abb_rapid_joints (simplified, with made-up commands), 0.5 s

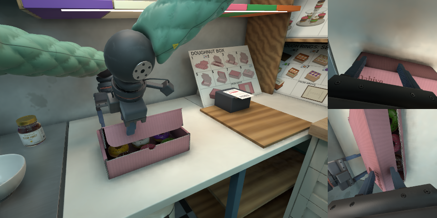R joints 131 15 -127 114 -94 57 12, 735 40 137, 49 -5 -87, -86 9 -50, 41. L joints 106 17 -116 72 121 -86 42, 891 30 62, -24 3 -97, -10 -99 0, 82. Torso joints 564. Base. Camera 335 164 354, 78 -47 -40, -53 -85 -4
T_ROB_R: MoveAbsJ [131.0,15.3,-127.3,114.4,-94.2,57.2,11.9], v10, fine, tool0;
T_ROB_R: g_MoveTo 40.7;
T_ROB_L: MoveAbsJ [106.1,16.9,-115.8,72.0,120.5,-85.6,41.6], v10, fine, tool0;
T_ROB_L: g_MoveTo 82.2;
Set_torso [564.4];
Set_base [0.0,0.0,0.0];

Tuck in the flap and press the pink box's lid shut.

T_ROB_R: MoveAbsJ [130.8,14.3,-128.4,116.8,-102.3,57.7,19.0], v30, fine, tool0;
T_ROB_R: g_MoveTo 40.8;
T_ROB_L: MoveAbsJ [106.1,16.9,-115.8,72.0,120.7,-85.7,41.6], v10, fine, tool0;
